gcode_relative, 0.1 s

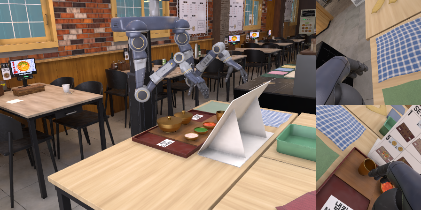R 363 -19 145, 0 0 -100, 100 9 0, 96, tips 15 -12 123, 21 105 125, 4 107 125, -13 107 122, -28 105 102. L 447 286 183, 0 0 -100, -94 -35 0, 96, tips 15 12 123, 21 -106 124, 4 -106 125, -13 -107 122, -28 -104 102. Base. Camera 1206 -1324 547, -64 72 -28, 75 66 -4

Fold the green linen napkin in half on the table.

T2 G91 G1 X1.1 Y-7.0 Z0.1
M100 (base) -1.5 7.4 0.0
